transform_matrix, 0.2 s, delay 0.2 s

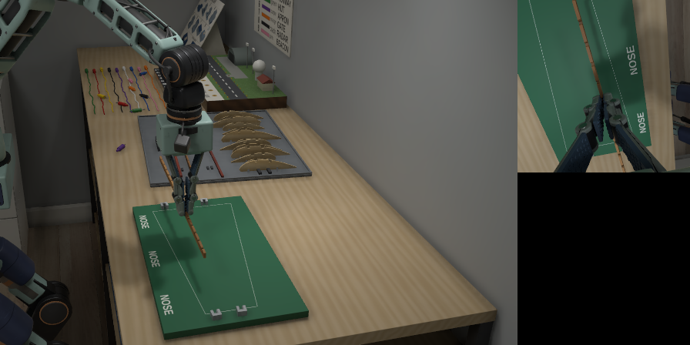R 445 -358 956, 0 4 -100, -100 -4 0, 3. Base. Camera 250 -1455 1537, 27 87 -42, 96 -28 3
matrix: 0.038 -0.999 -0.001 0.445 -0.998 -0.038 0.039 -0.358 -0.039 0.000 -0.999 0.956; gripper: 0.003
base: 0.000 0.000 0.000

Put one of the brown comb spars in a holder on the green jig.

matrix: 0.051 -0.999 0.001 0.443 -0.998 -0.051 0.034 -0.433 -0.034 -0.003 -0.999 0.930; gripper: 0.000
